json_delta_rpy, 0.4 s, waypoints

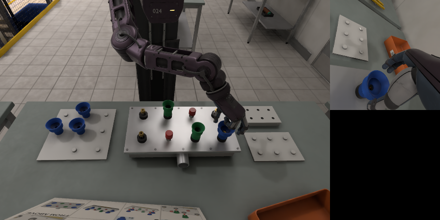R 611 112 134, 8 -1 -100, 69 72 5, 63, tips 13 2 104, 20 77 106, 6 77 106, -8 34 55, -18 32 49. Base. Camera 914 -160 583, -65 15 -74, 19 98 3

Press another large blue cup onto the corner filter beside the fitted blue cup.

{"arm": {"position": {"x": -17.6, "y": -63.2, "z": 25.9}, "thumb": {"thumb_x": -0.9, "thumb_y": -0.3, "thumb_z": 0.0}, "index": {"index_x": -0.1, "index_y": -0.2, "index_z": 0.0}, "middle": {"middle_x": 0.0, "middle_y": -0.1, "middle_z": 0.0}, "ring": {"ring_x": -0.1, "ring_y": 0.0, "ring_z": -0.3}, "little": {"little_x": 0.0, "little_y": 0.0, "little_z": 0.4}}, "base": {"forward": -0.2, "left": -0.1, "turn_left": 0.0}}
